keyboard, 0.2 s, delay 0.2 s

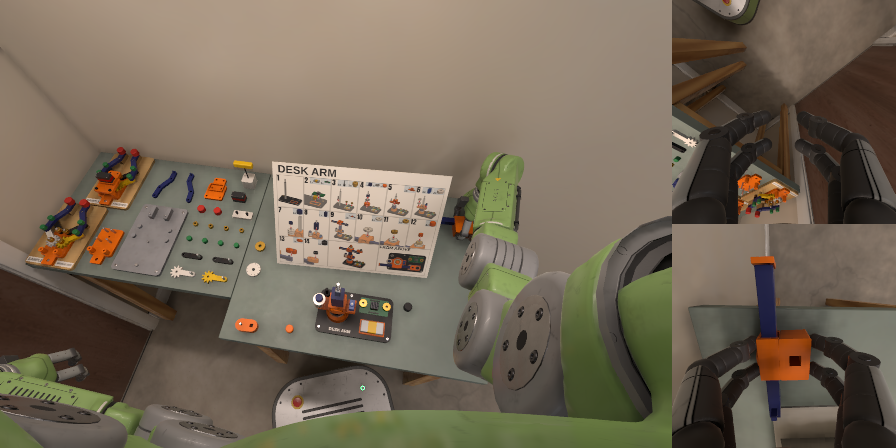R 377 838 468, 0 100 0, -12 0 -99, 53, tips 18 -34 147, 18 35 147, -18 35 147, -18 -34 147. L -553 730 54, -11 98 14, -79 0 -61, 27, tips 18 21 146, 18 -22 146, -18 -22 146, -18 21 146. Base. Camera 863, 0 87 49, 100 0 0

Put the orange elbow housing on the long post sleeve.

R> r7 s1 x18 thumb 0 -4 2 index 0 6 4 middle 0 5 4 ring 0 -6 4
